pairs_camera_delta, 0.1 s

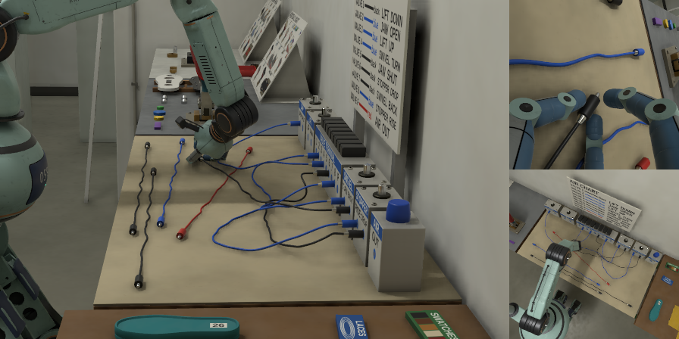R -136 -39 2096, -38 32 87, 66 -56 50, 21, tips 0 -18 146, 16 10 147, -16 10 146. Base. Camera 1344, 2 -96 -28

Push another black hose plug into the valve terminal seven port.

position x=+1 y=+2 z=+1 rotation rx=-0.1 ry=+0.1 rz=+0.0 grip=-4 thumb thumb_x=+0 thumb_y=+3 thumb_z=+0 index index_x=-4 index_y=-2 index_z=-2 middle middle_x=+3 middle_y=-2 middle_z=-1 | base forward=+0 left=+0 turn_left=+0.0
